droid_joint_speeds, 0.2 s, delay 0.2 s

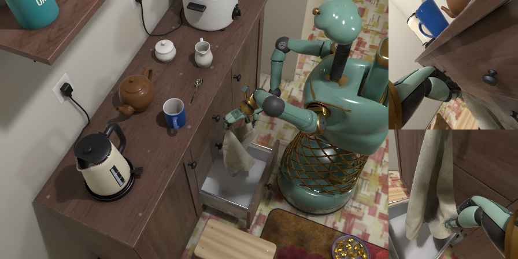R joints 89 2 40 101 8 40 -33, 350 66 472, -12 35 -93, 94 34 1, 0, tips 12 33 106, 18 42 105, 4 41 107. L joints 147 27 29 132 74 76 -31, 396 242 692, 25 10 -96, -51 -83 -22, 0, tips 13 -34 105, 18 -43 106, 4 -38 105. Torso joints 378. Camera 16 1059 2068, 30 -46 -84, -90 -42 -10

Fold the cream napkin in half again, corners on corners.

[0.51, -0.38, -0.01, 0.24, 0.66, 0.27, -0.54, 1.00, 0.000, 0.000, 0.000, 0.000, 0.000, 0.000, 0.000, 0.000, 0.000, 0.20, 0.36, -0.47, 0.16, -0.77, -0.43, -0.52, 0.99, 0.000, 0.000, 0.000, 0.000, 0.000, 0.000, 0.000, 0.000, 0.000, 0.001]
